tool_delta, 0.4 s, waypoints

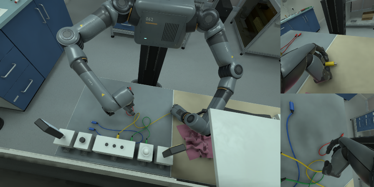R -3 713 297, 44 86 -26, -40 45 80, 11, tips 17 27 107, 26 66 109, 6 44 75, -13 40 66. L 304 794 328, 27 95 17, 66 -5 -75, 6, tips 17 -30 107, 25 -62 109, 6 -44 75, -13 -40 67. Base. Camera 793, 6 86 50, 100 -7 0

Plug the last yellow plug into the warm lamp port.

R500500500500500500499t500499500i500501499m500500500r500500499 L500499502500500500498t500503500i500508500m500500500r500500500 B500500500
